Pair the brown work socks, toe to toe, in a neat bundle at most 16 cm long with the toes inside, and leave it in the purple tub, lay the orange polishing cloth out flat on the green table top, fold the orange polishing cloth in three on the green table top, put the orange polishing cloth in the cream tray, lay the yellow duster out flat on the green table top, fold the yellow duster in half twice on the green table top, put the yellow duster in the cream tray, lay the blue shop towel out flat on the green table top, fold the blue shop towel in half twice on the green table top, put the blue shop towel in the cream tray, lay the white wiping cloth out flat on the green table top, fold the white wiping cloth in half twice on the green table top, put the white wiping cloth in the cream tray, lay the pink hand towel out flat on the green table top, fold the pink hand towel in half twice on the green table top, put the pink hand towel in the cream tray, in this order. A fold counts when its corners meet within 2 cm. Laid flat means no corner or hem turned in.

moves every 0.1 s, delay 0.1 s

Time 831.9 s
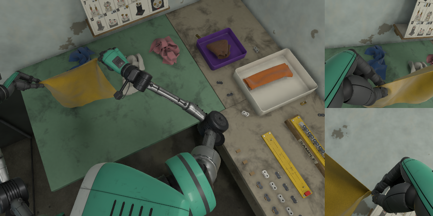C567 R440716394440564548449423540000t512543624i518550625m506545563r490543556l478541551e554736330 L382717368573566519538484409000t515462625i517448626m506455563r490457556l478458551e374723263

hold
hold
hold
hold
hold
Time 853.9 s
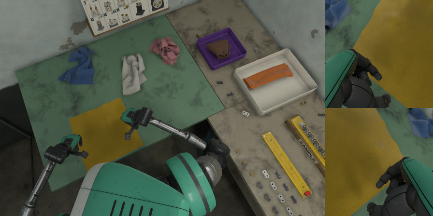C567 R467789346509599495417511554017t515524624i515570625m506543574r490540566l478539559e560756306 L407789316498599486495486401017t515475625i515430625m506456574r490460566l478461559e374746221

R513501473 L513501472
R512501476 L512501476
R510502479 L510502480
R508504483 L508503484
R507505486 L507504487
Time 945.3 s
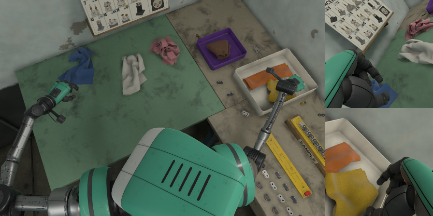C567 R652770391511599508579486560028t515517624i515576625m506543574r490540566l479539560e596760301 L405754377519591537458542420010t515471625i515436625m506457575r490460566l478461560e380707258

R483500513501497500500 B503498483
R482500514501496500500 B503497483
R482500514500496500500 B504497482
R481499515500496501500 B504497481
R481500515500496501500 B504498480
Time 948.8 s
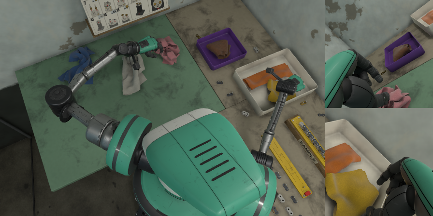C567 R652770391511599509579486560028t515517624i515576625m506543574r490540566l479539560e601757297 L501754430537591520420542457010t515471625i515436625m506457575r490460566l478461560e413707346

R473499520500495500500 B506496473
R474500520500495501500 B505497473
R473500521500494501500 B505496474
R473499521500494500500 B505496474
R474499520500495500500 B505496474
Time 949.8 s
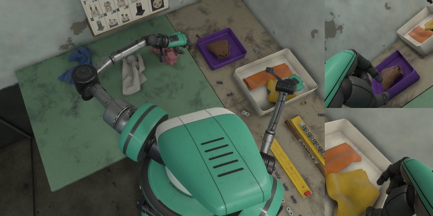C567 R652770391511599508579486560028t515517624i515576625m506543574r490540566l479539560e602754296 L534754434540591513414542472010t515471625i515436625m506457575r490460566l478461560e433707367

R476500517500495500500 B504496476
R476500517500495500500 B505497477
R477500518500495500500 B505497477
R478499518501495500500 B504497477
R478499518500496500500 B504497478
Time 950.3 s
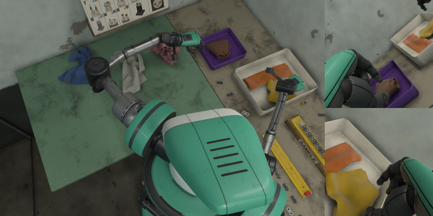C567 R652770391511599509578486560028t515517624i515576625m506543574r490540566l479539560e602752295 L550754434541591510412542479010t515471625i515436625m506457575r490460566l478461560e444707375

R478499516500496500500 B504497479
R478499516500496500500 B504497479
R480501515500496500500 B504497479
R481499515501496500500 B504498480
R481499515500496500500 B504498481
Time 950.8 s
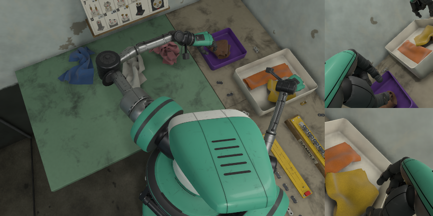C567 R652770391512599509579486560028t515517624i515576625m506543574r490540566l479539560e602750295 L564754432542591507410542486010t515471625i515436625m506457575r490460566l478461560e453707382

R481500514500496500500 B503497482
R481499513500496500500 B503497483
R483500512500496501500 B503497483
R484499512500497501500 B503498483
R485500513500497500500 B503498484
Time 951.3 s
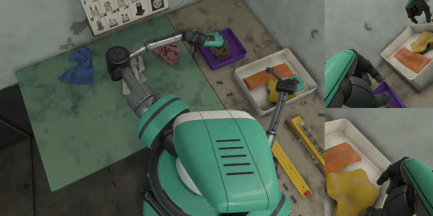C567 R652770391511599508579486560028t515517624i515576625m506543574r490540566l479539560e602748294 L575754430542591504410542491010t515471625i515436625m506457575r490460566l478461560e462707387

R485500512500497500500 B503498485
R485499511501497500500 B503498486
R487499510501497500500 B502498487
R487500509 B502498487
R487499509500498500500 B502498488
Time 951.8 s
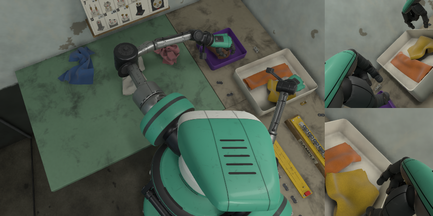C567 R652770391511599509579486560028t515517624i515576625m506543574r490540566l479539560e602747293 L584754428542591502409542496010t515471625i515436625m506457575r490460566l478461560e468707390

R489500508500498500500 B503499489
R491500508500498500500 B502499490
R491500508500498500500 B502499490
R491500507500498500500 B501499491
R492499505500498500500 B502499492
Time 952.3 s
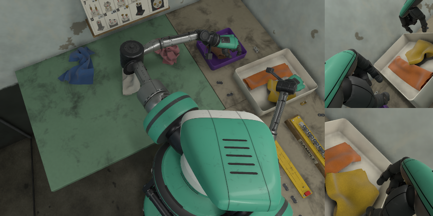C567 R652770391511599509579486560028t515517624i515576625m506543574r490540566l479539560e602746293 L590754427542591501409542499010t515471625i515436625m506457575r490460566l478461560e474707393

R493499505 B501499493
R494499504500499500500 B501499494
R495500504500499500500 B501499495
R495499503 B501499496
R497499503500499500500 B501500497
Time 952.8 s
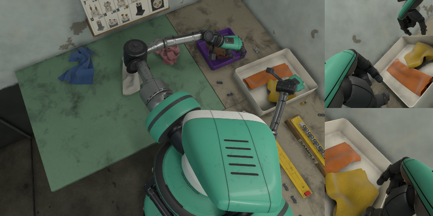C567 R652770391511599509579486560028t515517624i515576625m506543574r490540566l479539560e601745293 L594754426542591500409542501010t515471625i515436625m506457575r490460566l478461560e477707394

R498500502 B500500497
R498500501
hold
hold
R500499500
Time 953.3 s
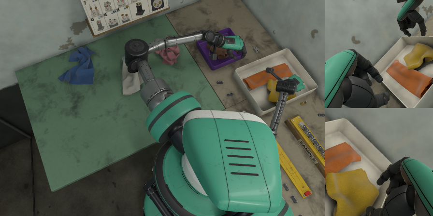C567 R652770391511599509579486560028t515517624i515576625m506543574r490540566l479539560e601745293 L595754425542591499409542501010t515471625i515436625m506457575r490460566l478461560e477707395

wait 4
R500499500 L500499500
Re501504501 Le499502500
R500499500e501508502 L500498500e499505500
R500499499e502512502 Le498508500
Re503513503 Le498508500
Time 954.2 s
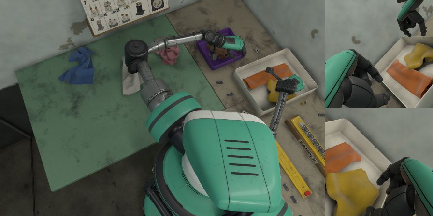C567 R652770391511599509579486560028t515517624i515576625m506543574r490540566l479539560e602747294 L595754425542591500409542501010t515471625i515436625m506457575r490460566l478461560e477708395

Re503515504 Le498509500
Re503517505 Le498511500
Re504518506 Le498513500
Re505519507 L500498500e498514500
Re505519508 Le498515500
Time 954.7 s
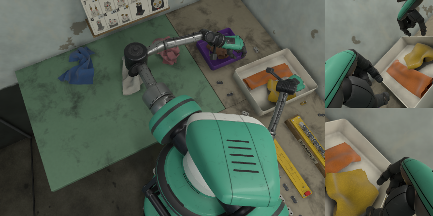C567 R652770391511599509579486560028t515517624i515576625m506543574r490540566l479539560e604756296 L595754425542591500409542501010t515471625i515436625m506457575r490460566l478461560e476714395

Re505519508 Le499515500
Re505518508 Le499515500
Re506518509 Le499515500
Re506518509 Le500516500
Re506518510 Le500517501
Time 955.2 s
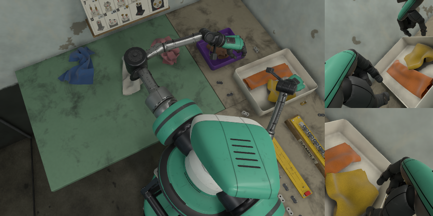C567 R652770391511599509579486560028t515517624i515576625m506543574r490540566l479539560e606766300 L595754425542591500409542501010t515471625i515436625m506457575r490460566l478461560e476722395

Re506518510 L500499500e500517501
Re507518510 Le501518501
R500500500e506515509 Le501516501
Re505512508 L500500499e501513501
Re504509506 Le501510501
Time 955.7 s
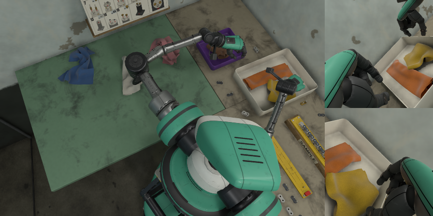C567 R652770391511599509579486560028t515517624i515576625m506543574r490540566l479539560e609774305 L595753426542591500409542501010t515471625i515436625m506457575r490460566l478461560e476730395

Re503508505 Le501509501
R499501500 L501500500
hold
L500500500
R500501500
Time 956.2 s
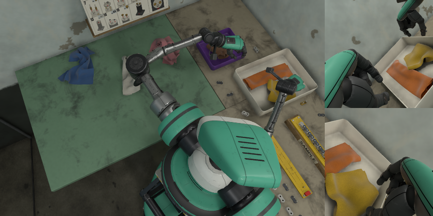C567 R652770391511599509579486560028t515517624i515576625m506543574r490540566l479539560e610776306 L595754425542591500409542501010t515471625i515436625m506457575r490460566l478461560e476732396

hold
hold
hold
R501496492506501505500t500501500e506509495 L509504499501498501500t500499500i500501500
R501492485512502510500t500502500i499498500e509515489 L519506498502496501500t500498500
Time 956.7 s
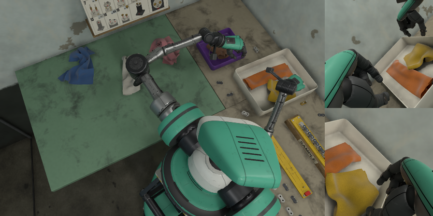C567 R652769390509599511579486559028t515517624i515576625m506543574r490540566l479539560e610776306 L595754426542591500409542501010t515471625i515436625m506457575r490460566l478461560e477733396

R503491480515502513500t500505500i500497500r500500499e511517484 L525509498503494501500t501494499i501505499m500500499r500500499l500500499
R503490481516502513500t500502500i500499500r500500499e509514483 L524507498504494501500t500498500i500502500m500499500r499500500l501500500
R502491481515502513500t500502500i500498500e508514483 L522509498504494501500t500496499i500503499m500500499
R500492483515502513500t500506499i500493499m500500498r500500499l500500498e507515483 L521509498503494501500t499500500i500500501m499500500
R501492484515502513500t500501500i500499500m500500501r500500501l501500500e507514483 L522509499503494501500t500497499i500503499
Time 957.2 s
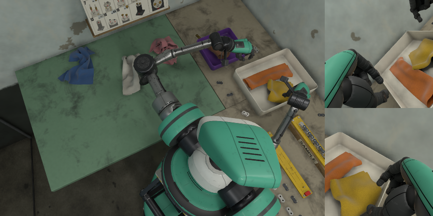C567 R652764382489592537584489553020t515522624i515572625m506543573r490540565l479539559e615784298 L607759425539591509409540494003t515466624i516439625m506456574r489460566l479461560e486742402

R502493485515502512500t500505500i500496500m500500499r500500499l501500500e505514482 L522509498504494501500t500500501i500500501m500500501r501500500
R502494486515501512500t500498501i500501501m500500501r500500501l500500501e504514482 L522510498504494501500t500501500
R502495488515501513500t500503500i500496500r500500499e503514482 L521510498504494501500t500500501i500500501
R500498500500500500500t501507498i501491498m500500498r500500498l500501498 L495498500499501500500t500495499i500505499m500500499r500500499l500500499
R500497499501500500500t501510498i501490498m500500497r500500497 Lt501491498i502509497m500500497r500500497l500500497
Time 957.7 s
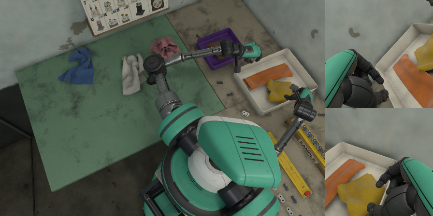C567 R652762379481586548586491550013t515527624i516567625m506543573r490540565l479539559e616787294 L615762424537592515408539489001t515465624i516441626m506456574r490460566l479461559e494747405

Rm500500497r500500497l501501497 Li501508497
Rt500503499m500500497r500500497l501500498 L500500499500501500500m500500497r500500497l501500497
R501501501m500500497r500500497l500500498 Lt500498499i500502499m500500497r500500497l501499498
Rt499490502i499509502m500499503r500499503l500500502 Lt499506501i499494502m500500502r500500502l500500502
Lm500500502r500500504l500500502
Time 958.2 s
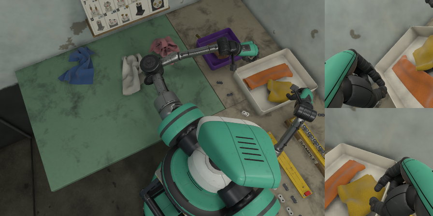C567 R652761379481585549586490550006t516531623i516563624m507543569r490540561l479540556e616788294 L612760425538591514409539491000t515461623i516446624m506456571r491460562l479460556e491745404

Rl500500503 Lm500500502
Rm500501502r500500502 Lm500500502l500500502
Rr500501501e514498492
Rt500499500r500501501l500499501e531495481
Rm500501501e542490473 L501500500
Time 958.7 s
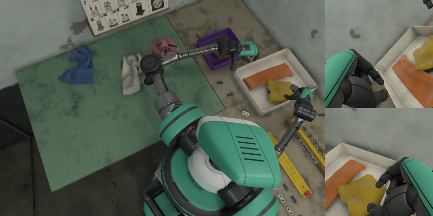C567 R652762379481585548586490550018t515524624i515570626m507543573r490540566l479540559e622787290 L612761425538592513409539490001t515465624i516441626m506456574r491460566l479461559e491745404

Re543484471
R499500500
hold
hold
hold
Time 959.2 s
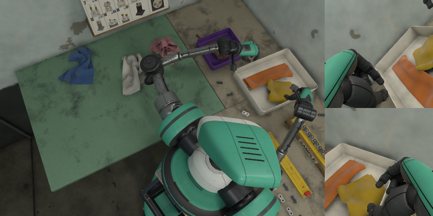C567 R652762379481585549586491550018t515523624i515570626m507544574r490540566l479539559e622787290 L612761425538592514409539491001t515465624i516441626m506456574r491460566l479461559e491746404

hold
R500497500 L499497500
R499490500e497491500 L499490499e500497499
R499480499500500499500e493480500 L499480499501500499500e501492497
R498471499501500499500e490472499 L499472499e503488497
R499469498e490470500 L498470498e505488497
R500473499e491471500 L499473499e506487497
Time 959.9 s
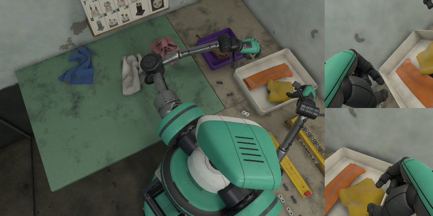C567 R651753379482585549586489550018t515523624i515570626m507544574r490540566l479539559e619777291 L612752425539591514409540491001t515465624i516441626m506456574r491460566l479461559e492742403

R501478500e492473499 L501477501e505487497
R501481501e492475498 L501481501e505487497
R501481500e493475498 L501481500e505488496
R500481500e492475498 L500482500e505488496
R500487500499500500500e491478496 L500486500499500501500e504489495
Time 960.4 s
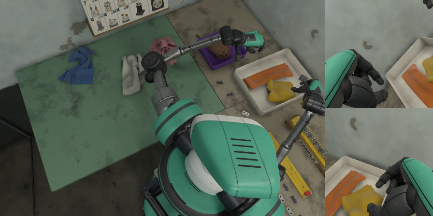C567 R652741379482585549586490550018t515523624i515570626m507544574r490540566l479539559e615764290 L612740425539591514409540491001t515465624i516441626m506456574r491460566l479461559e495735401

L501495500
R501500501
hold
hold
R500498499
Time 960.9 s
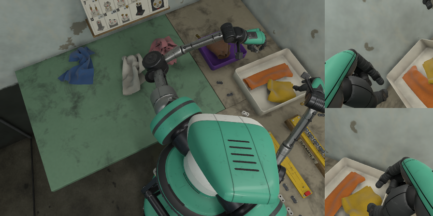C567 R652739380481586548586490550018t515523624i515570626m507544574r490540566l479539559e614760289 L613739425538592513408539490001t515465624i516441626m506456574r491460566l479461559e496734400

hold
Re502498496
R500499500e517495487 Le501502498
Re532491477
Re540488473
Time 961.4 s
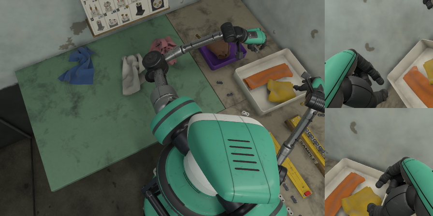C567 R652739379482586548586490550018t515523624i515570626m507544574r490540566l479539559e620759285 L612738425538591513409539491001t515465624i516441626m506456574r491460566l479461559e496734400

Re539482473
Re537478473
Re535474474
R499499500e532471476
Re529467477
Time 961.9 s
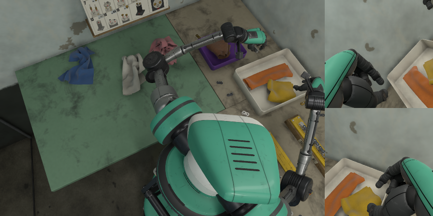C567 R652739379482586548586490550018t515523624i515570626m507544574r490540566l479539559e638748272 L612738425538592513409539490001t515465624i516441626m506456574r491460566l479461559e496734400

Re526465479
Re522463480
R500499499e515471486
hold
R500500499500500501500
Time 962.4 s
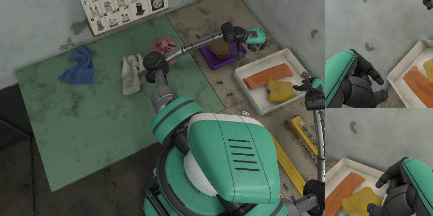C567 R652739379482586549586490550018t515523624i515570626m507544574r490540566l479539559e647733264 L612738425538592513409539491001t515465624i516441626m506456574r491460566l479461559e496734400

R500499500
hold
hold
L510512500502497500500t500499500
L520524500504494501500
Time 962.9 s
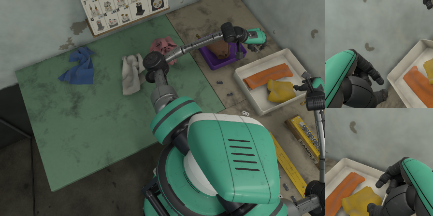C567 R652739379481585548586491550018t515523624i515570626m507544574r490540566l479539559e647733265 L613738425538592514409539490001t515465624i516441626m506456574r491460566l479461559e497735400

L526532499504493501500
L525529499505493501500
L524530499505493501500
L522528499505492501500
L521528499505492501500
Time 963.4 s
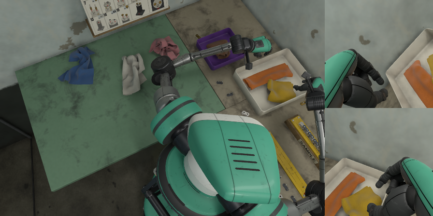C567 R652739379481585548586491550018t515523624i515570626m507544574r490540566l479539559e647733265 L625753425534591525409538482001t515464624i516441626m506456574r491460566l479461559e507744398

L520527499505492501500
L520526499505493502500
L520524500504493501500
L519522500504494501500
L517522500503495501500
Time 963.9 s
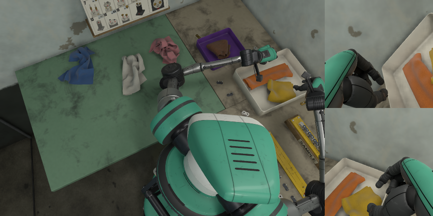C567 R652739379481585548586491550018t515523624i515570626m507544574r490540566l479539559e647733265 L635766426528590535411538473001t515464624i516441626m506456574r491460566l479461559e518752394

L516520500503495502500
L516520501503495502500
L516520500503496502500
L515520500503496501500
L514518500502496501500
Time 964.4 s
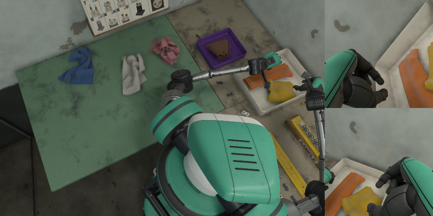C567 R652739379481585548586491550018t515523624i515570626m507544574r490540566l479539559e647733265 L643777426521589541412536468001t515464624i516441626m506456574r491460566l479461559e528756389

L513517500502496501500
L512516500503495502500
L512516500503495502500
L511515500503496501500
L509514500502496501500
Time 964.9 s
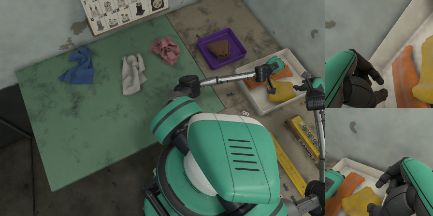C567 R652739379481585548586491550018t515523624i515570626m507544574r490540566l479539559e647733265 L649786427515588546414535463001t515464624i516441626m506456574r491460566l479461559e537758384

L505509500
L502503500
L500500500501500500500
hold
hold
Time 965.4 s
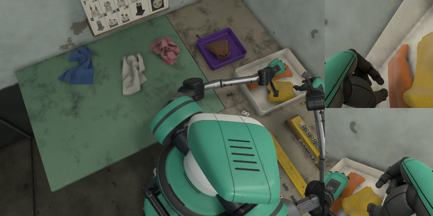C567 R652739379481585548586491550018t515523624i515570626m507544574r490540566l479539559e647733265 L651789427513587548415535461001t515464624i516441626m506456574r491460566l479461559e539759383

L502505500
L504510500
L504512500
L504510500
L502509500
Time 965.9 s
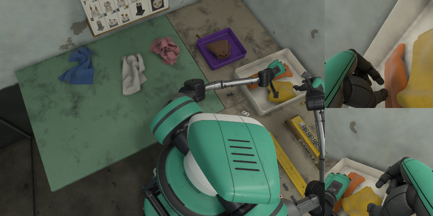C567 R652739379481585548586491550018t515523624i515570626m507544574r490540566l479539559e647733265 L652793427513587548415535461001t515464624i516441626m506456574r491460566l479461559e541760381

L501508499
L501506499
L501505500
L500504500
L499504500
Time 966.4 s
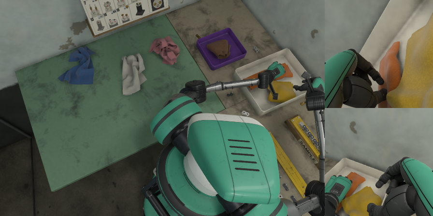C567 R652739379481585548586491550018t515523624i515570626m507544574r490540566l479539559e647733265 L653796427513587548415535461000t515464624i516441626m506456574r491460566l479461559e542760380

L499503500
L500502500
L500502500t501502501
hold
hold
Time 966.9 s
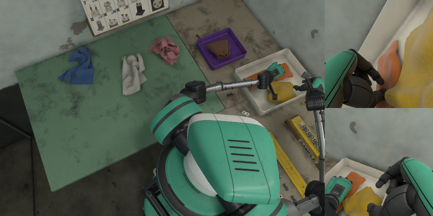C567 R652739379481585549586490550018t515523624i515570626m507544574r490540566l479539559e647733265 L653797427513587548415535461000t514463624i516441626m506456574r491460566l479461559e542760380

Lt502503501
L499502501
L498502504e498497504
L497502508t503503501
L495502511t502504501
L495502510
L494503510
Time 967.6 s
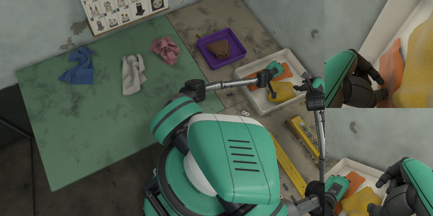C567 R652739379481585549586490550018t515523624i515570626m507544574r490540566l479539559e647733265 L652797430514587548415535461000t516463624i516441626m506456574r491460566l479461559e541759382

L494502510t501505501
L494502511
L495502511t500506501
L495503511
L495503510
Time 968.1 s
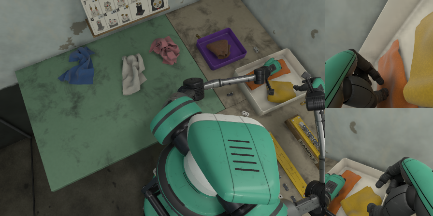C567 R652739379481585549586490550018t515523624i515570626m507544574r490540566l479539559e647733265 L649797434514587548415535461000t516464624i516441626m506456574r491460566l479461559e539758383

L496503507
L497502504t499505502
L497498500t499506502
L497493498
L497489497
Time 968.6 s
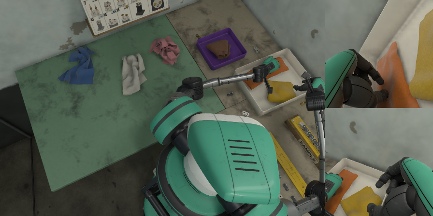C567 R652739379481585548586491550018t515523624i515570626m507544574r490540566l479539559e647733265 L648796435513587548415535461004t515468625i516441626m506456574r491460566l479461559e538758384

L498487496t500499500
L497487496t500496499
L498487496
L498487496t500497499
L498488496
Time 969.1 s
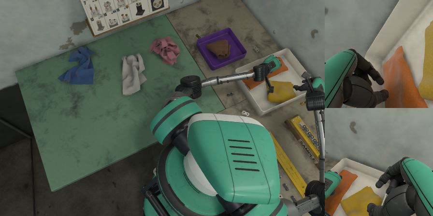C567 R652739379481585548586491550018t515523624i515570626m507544574r490540566l479539559e647733265 L647789433513587548415535461002t515466625i516441626m506456574r491460566l479461559e536758385

L498492498
hold
L500499500
hold
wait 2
L495495495498504498500t500502500i500498500
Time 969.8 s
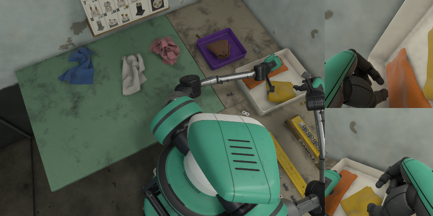C567 R652739379481585548586491550018t515523624i515570626m507544574r490540566l479539559e647733265 L647787433513587548415535461001t515465624i516441626m506456574r491460566l479461559e535757386

L490491490495508496500t500503500
L487490488494511495500t500504500i499497500
L487491487494511495500t500502500
L489494487494511495500t500503500i499496500
L490495487494511495500t500502500i500498500
